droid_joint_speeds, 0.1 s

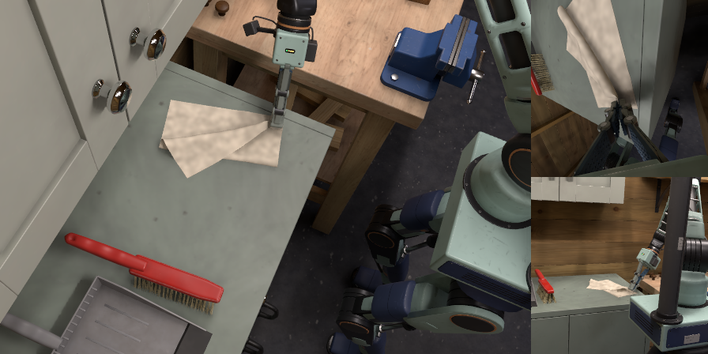R joints 28 44 10 99 24 61 -51, 467 -25 31, -16 55 -82, 22 -79 -57, 2. Torso joints 405. Camera 348 583 981, 8 -44 -89, -92 -38 10

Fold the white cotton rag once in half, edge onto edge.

[-0.01, 0.02, 0.01, -0.05, -0.05, 0.05, -0.04, 0.91, 0.000]
